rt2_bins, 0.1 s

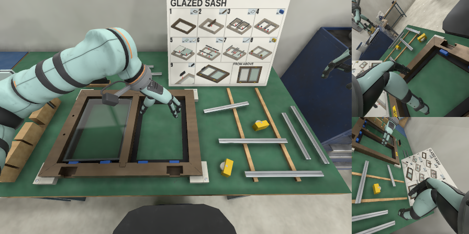R 441 -407 200, 0 0 -100, 71 71 0, 25, tips 13 13 104, 13 65 106, 5 37 62. L 430 37 90, 1 13 -99, 1 99 13, 81, tips 12 11 103, 18 -89 104, 4 -90 105. Base. Camera 184 -4 430, 56 -2 -83, -3 -100 0

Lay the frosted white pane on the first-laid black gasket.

0 128 128 128 128 128 128 175 128 128 128 128 128 128 128 128 128 128 128 145 123 126 140 0 128 128 128 128 128 128 128 128 128 128 128 128
